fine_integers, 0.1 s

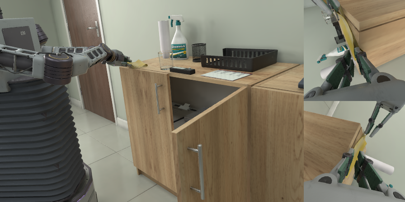R 509 365 833, 35 84 -42, 16 39 91, 14. L 471 521 825, 95 -16 -26, -26 5 -96, 14. Camera 850 -1162 1091, -13 94 -31, 99 11 -11
50868,36495,83323,4861,24352,15553,1376,47110,52149,82539,-13010,15414,-11728,1378

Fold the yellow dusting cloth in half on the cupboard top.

50417,35369,83573,4863,24356,15551,1377,45912,52340,82804,-13021,15446,-11721,1378
